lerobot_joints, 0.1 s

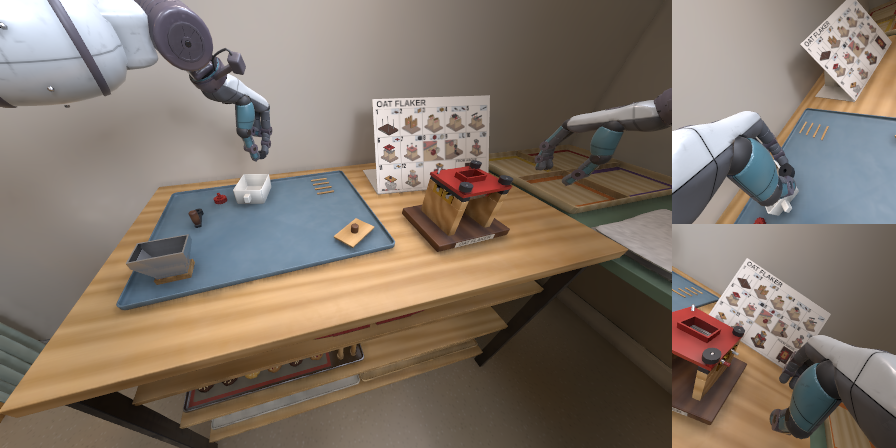R joints 138 89 -87 100 90 -62 7, 704 -590 167, 11 5 -99, 99 11 11, 45, tips 22 25 153, 29 90 155, 6 91 154. L joints 150 43 -103 97 88 -60 34, 837 123 194, 0 0 -100, -92 39 0, 9, tips 23 -38 153, 24 -78 155, 9 -56 78. Torso joints 279. Camera 264 -9 399, 78 -8 -62, -11 -99 0
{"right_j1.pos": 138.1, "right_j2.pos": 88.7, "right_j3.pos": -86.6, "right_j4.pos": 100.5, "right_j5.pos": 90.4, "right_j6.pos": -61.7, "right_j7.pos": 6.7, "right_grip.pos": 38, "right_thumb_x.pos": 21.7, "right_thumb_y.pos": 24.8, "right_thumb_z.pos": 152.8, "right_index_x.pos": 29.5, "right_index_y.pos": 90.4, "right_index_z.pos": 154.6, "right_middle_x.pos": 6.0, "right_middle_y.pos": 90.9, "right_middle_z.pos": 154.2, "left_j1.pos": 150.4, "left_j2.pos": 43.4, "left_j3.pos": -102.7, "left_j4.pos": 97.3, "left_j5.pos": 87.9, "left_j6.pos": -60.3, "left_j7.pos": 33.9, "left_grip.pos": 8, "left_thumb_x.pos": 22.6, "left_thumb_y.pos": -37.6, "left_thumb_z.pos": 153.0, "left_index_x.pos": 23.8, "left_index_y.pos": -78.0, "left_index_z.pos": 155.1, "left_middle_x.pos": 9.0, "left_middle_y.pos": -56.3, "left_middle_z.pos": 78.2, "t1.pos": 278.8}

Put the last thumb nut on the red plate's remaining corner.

{"right_j1.pos": 138.0, "right_j2.pos": 88.7, "right_j3.pos": -86.7, "right_j4.pos": 100.5, "right_j5.pos": 90.4, "right_j6.pos": -61.4, "right_j7.pos": 6.7, "right_grip.pos": 38, "right_thumb_x.pos": 21.9, "right_thumb_y.pos": 24.0, "right_thumb_z.pos": 152.9, "right_index_x.pos": 29.4, "right_index_y.pos": 90.4, "right_index_z.pos": 154.7, "right_middle_x.pos": 6.0, "right_middle_y.pos": 90.8, "right_middle_z.pos": 154.3, "left_j1.pos": 149.9, "left_j2.pos": 39.3, "left_j3.pos": -101.4, "left_j4.pos": 97.6, "left_j5.pos": 87.8, "left_j6.pos": -60.2, "left_j7.pos": 36.3, "left_grip.pos": 0, "left_thumb_x.pos": 24.1, "left_thumb_y.pos": -46.8, "left_thumb_z.pos": 150.6, "left_index_x.pos": 25.4, "left_index_y.pos": -67.6, "left_index_z.pos": 151.9, "left_middle_x.pos": 9.0, "left_middle_y.pos": -55.7, "left_middle_z.pos": 78.8, "t1.pos": 280.4}
